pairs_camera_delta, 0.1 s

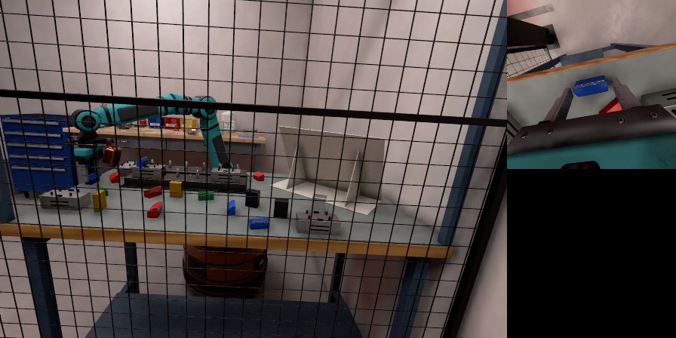R -659 29 1003, -6 96 26, -2 -26 97, 73. Base. Camera 346, 6 -97 -25

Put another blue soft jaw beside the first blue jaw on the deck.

position x=+0 y=+10 z=+3 | base forward=+0 left=+0 turn_left=+0.0
